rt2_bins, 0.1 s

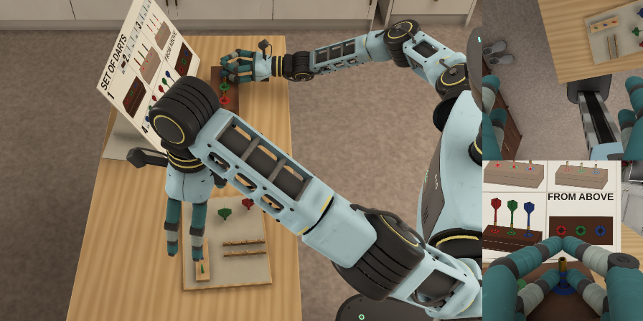R 662 -482 81, 99 15 -7, 15 -99 0, 0, tips 19 -7 130, 19 6 130, -19 10 132, -19 -10 132. L 502 268 466, 0 0 -100, 0 -100 0, 112, tips 19 66 131, 19 -66 131, -19 -66 131, -19 66 131. Base. Camera 317 728 1194, 15 -61 -78, -97 -23 -1

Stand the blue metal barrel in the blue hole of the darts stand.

0 128 128 128 128 128 128 233 128 124 128 128 132 128 128 132 129 128 123 129 128 128 128 128 128 128 0 128 128 128 128 128 128 128 128 128 128 128 128 128 128 128
